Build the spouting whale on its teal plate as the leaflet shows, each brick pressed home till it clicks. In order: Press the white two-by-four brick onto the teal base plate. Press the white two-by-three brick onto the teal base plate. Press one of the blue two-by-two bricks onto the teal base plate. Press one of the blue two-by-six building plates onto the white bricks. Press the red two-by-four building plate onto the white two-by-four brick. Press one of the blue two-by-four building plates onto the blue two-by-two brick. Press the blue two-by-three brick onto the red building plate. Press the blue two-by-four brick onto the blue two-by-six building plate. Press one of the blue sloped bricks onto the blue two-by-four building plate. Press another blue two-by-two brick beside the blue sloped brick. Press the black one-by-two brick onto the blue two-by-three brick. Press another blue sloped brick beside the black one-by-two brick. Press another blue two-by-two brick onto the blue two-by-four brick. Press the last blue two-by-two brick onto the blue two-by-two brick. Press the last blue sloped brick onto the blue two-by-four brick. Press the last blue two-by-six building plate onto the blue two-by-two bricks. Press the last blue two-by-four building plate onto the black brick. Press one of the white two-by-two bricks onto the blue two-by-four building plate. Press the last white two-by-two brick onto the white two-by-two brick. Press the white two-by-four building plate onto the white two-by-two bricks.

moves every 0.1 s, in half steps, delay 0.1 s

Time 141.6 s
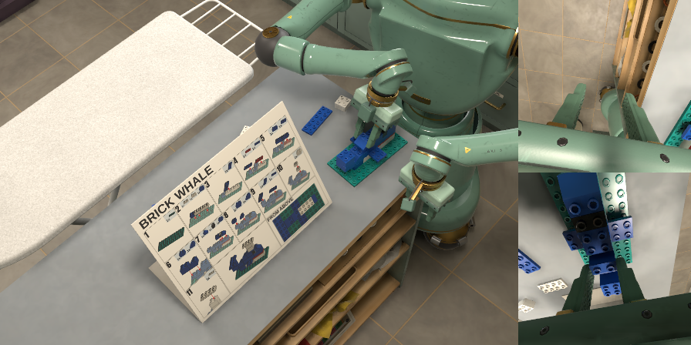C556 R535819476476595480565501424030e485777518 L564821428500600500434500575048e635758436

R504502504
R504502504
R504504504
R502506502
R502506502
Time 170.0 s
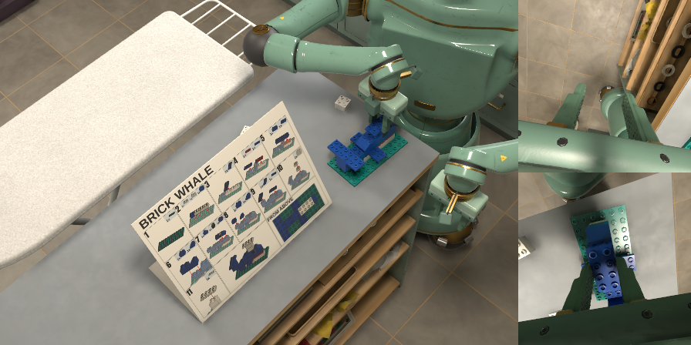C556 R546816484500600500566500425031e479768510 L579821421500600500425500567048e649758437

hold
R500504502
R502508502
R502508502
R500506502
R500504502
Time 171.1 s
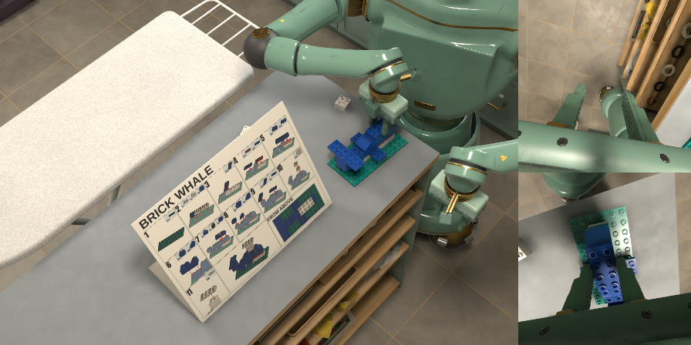C556 R546818485500600500566500425031e479770510 L579821421500600500425500567048e649758437

R500522500
R500526500
hold
hold
hold
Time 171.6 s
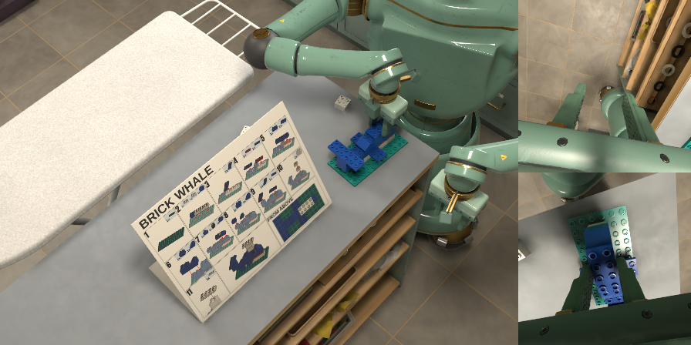C556 R546820485500600500565500424031e479771510 L579821422500600500425500567048e649759437

hold
R502508502
R502500502
hold
R502500502500500500517
hold
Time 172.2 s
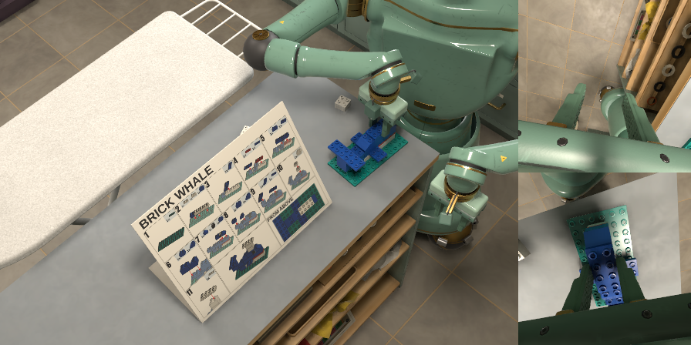C556 R546820485500600500566500425031e479771510 L579821421500600500425500567048e649759437

hold
hold
hold
hold
R500474502
R496450504500502500500
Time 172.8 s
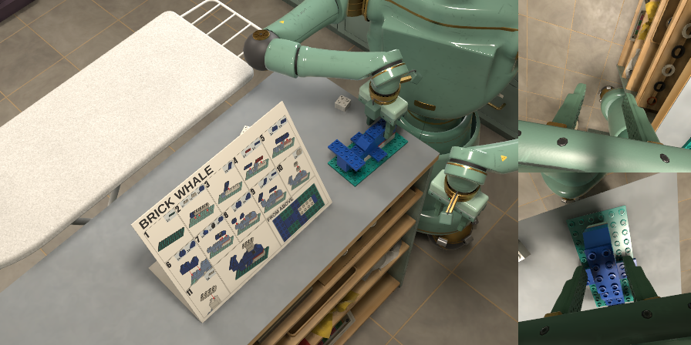C556 R546820485500600500565500424048e479771510 L579821421500600500425500567048e649758437

R475442515500510500500
R452446527500520500500
R430462538500530500500
R415480543500536500500
R410494541502538500500
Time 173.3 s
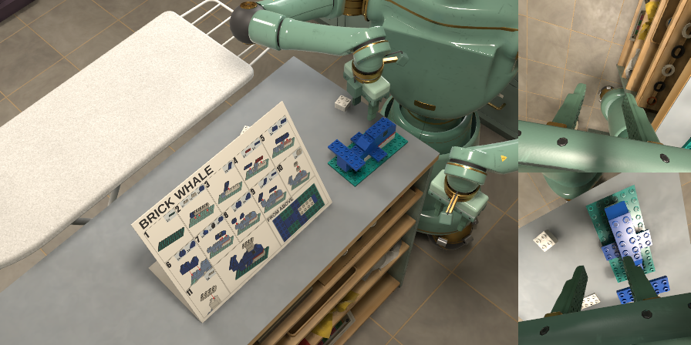C556 R534807491501600499551499414048e472760521 L579821421500600500425500567048e649758437

R408504537502538500500
R404512531502538502500
R404516527502538502500
R403520521500540502500
R403522515500538502500
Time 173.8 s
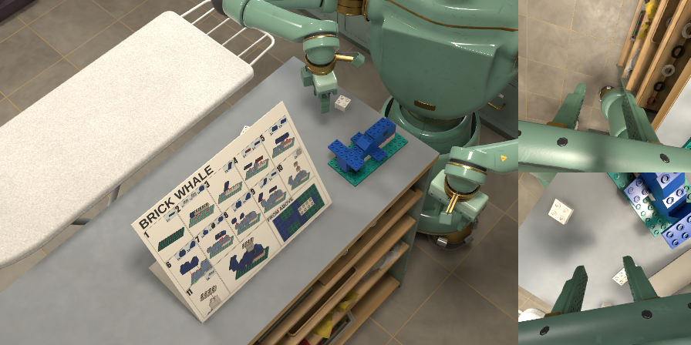C556 R509809499501600500518500402048e459764548 L579821421500600500425500567048e649759437

R403526509502538500500
R402528504500538500500
R400534498500540502500
R400536494500538502500
R404540489500536502500
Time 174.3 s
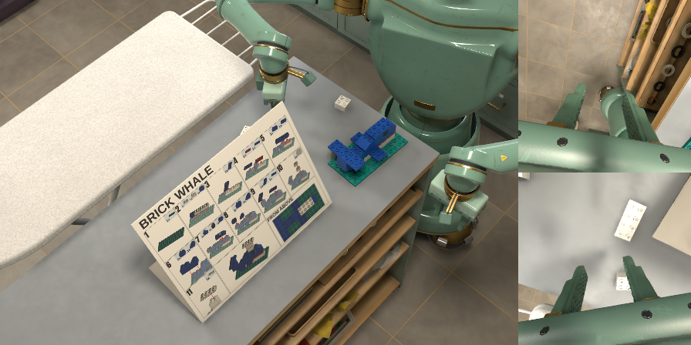C556 R482817500501600500482500402048e456772566 L579821421500600500425500567048e649759437

R413542487500534502500
R434540490500526502500
R458534494500514502500
R480522497500508502500
hold
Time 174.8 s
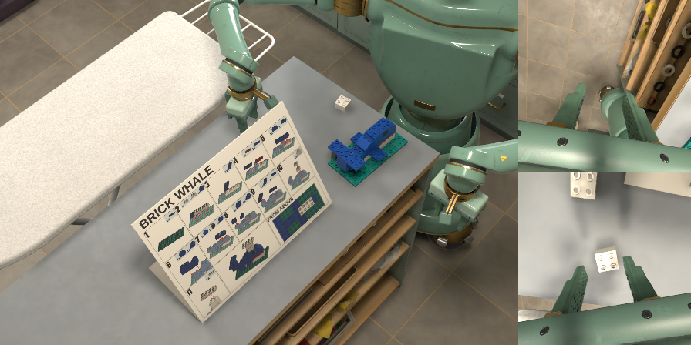C556 R464827498501600500460500408048e456776569 L579821421500600500425500567048e649758437

R500500500500500502500
hold
R500502502
R498518502
R496534502500502500500
